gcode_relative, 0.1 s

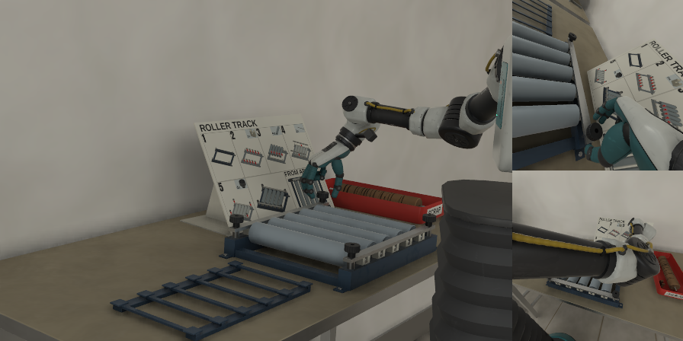R 426 -619 90, 0 0 -100, 91 41 0, 47, tips 15 16 124, 23 78 126, 6 78 125, -10 40 66, -21 39 59. Base. Camera 219 1361 532, 19 -96 -19, -98 -20 5

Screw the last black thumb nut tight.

G91 G1 X0.7 Y0.4 Z0.1 A0.0 B-0.1 C2.8 S46.7
